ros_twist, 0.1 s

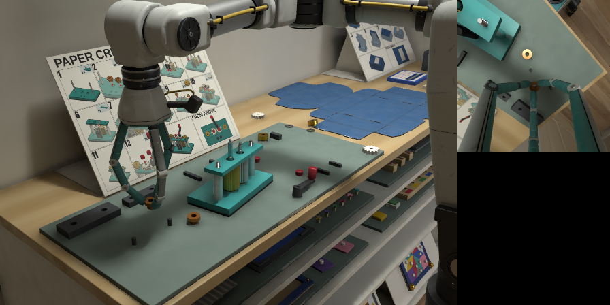R 467 241 68, 0 0 -100, -24 97 0, 17, tips 0 -14 199, 14 8 199, -13 7 199. Base. Camera -152 692 485, 63 -66 -40, -72 -69 -1

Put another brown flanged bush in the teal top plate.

twist: {linear: {x: -0.010, y: -0.206, z: 0.116}, angular: {x: 0.05, y: 0.02, z: 0.47}}
gripper: {position: 0.003}
thumb: {thumb_x: 0.000, thumb_y: 0.000, thumb_z: 0.000}
index: {index_x: 0.000, index_y: 0.000, index_z: 0.000}
middle: {middle_x: 0.000, middle_y: 0.000, middle_z: 0.000}
cmd_vel: {linear: {x: 0.000, y: 0.000}, angular: {z: 0.00}}
